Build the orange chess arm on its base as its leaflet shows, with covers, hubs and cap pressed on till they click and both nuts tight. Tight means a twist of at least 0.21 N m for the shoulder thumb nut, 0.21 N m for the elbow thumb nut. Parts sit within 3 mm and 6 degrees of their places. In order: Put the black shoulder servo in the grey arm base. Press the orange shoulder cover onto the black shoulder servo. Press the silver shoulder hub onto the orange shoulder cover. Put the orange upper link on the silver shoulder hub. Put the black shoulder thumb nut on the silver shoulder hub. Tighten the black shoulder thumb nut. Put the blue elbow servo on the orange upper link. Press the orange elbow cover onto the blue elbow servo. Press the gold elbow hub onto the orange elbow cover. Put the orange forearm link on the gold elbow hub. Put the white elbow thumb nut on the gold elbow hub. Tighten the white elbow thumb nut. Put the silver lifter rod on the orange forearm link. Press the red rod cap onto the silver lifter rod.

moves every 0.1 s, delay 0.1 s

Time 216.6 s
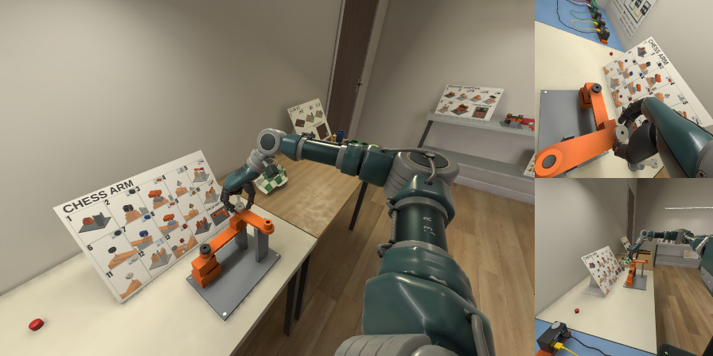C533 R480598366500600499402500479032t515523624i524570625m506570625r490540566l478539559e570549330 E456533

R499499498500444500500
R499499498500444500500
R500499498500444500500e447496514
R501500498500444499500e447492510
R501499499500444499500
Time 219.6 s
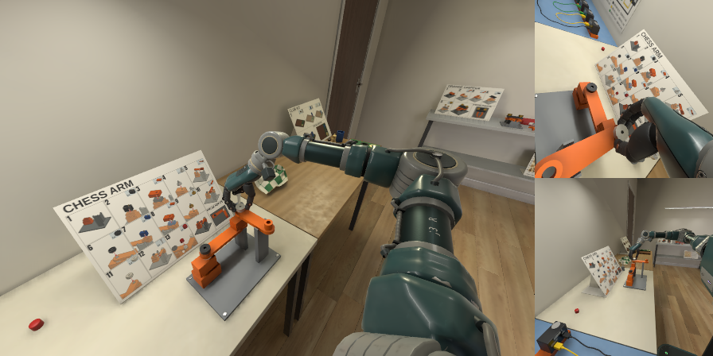C533 R480598366501600499400501508022t514528624i524565625m506565625r490541557l479540552e575549327 E456533

R499499498500543501500m500494498r500502499l500501499
R499499498500543500500
R499499499501545500500
R499499499501548500500e483495511
R499499498500551499500
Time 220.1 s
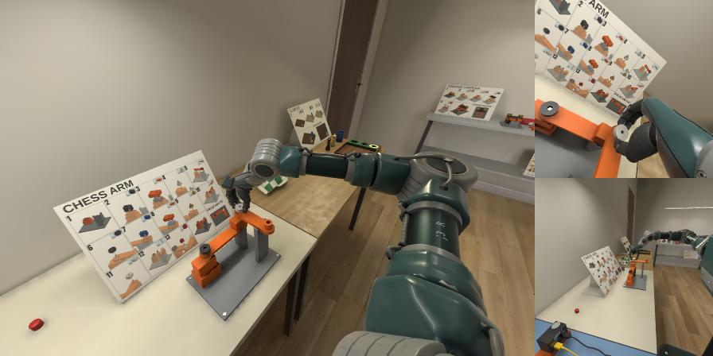C533 R480599366499600499442500582022t514528624i524565625m506565625r490543556l478542551e574549327 E456533

R500500498500553499500
R500499499500554499500
R500500499500554499500e451480517
R500500498500555499500
R500499498500555499500e451485511
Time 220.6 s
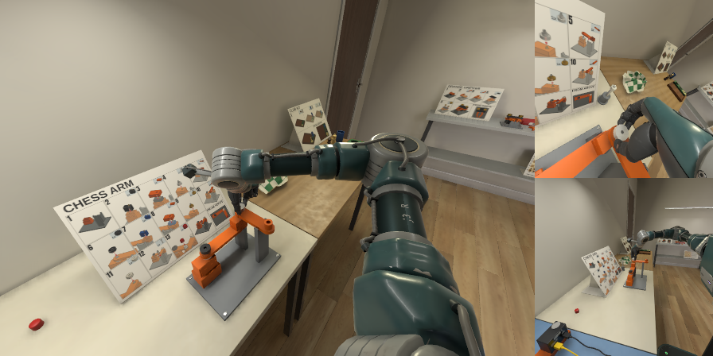C533 R480599366499600499524501597022t514528624i524565625m506565625r490543556l478542551e557543335 E456533

R500500498499555499500e452488508
R500499498499555499500e456486504
R500499498499555499500e459486501
R500499498499555499500e464490500
R500499498499543499500e474493499
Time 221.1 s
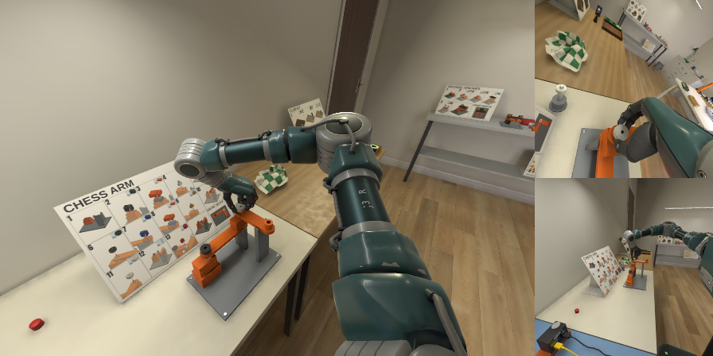C533 R480599366499600500594501534022t514528624i524565625m506565625r490543556l478542551e535535338 E456533

R500499498499522499500
Rt503514497
hold
hold
R500499498500498500500t502507498i500497499m500497499
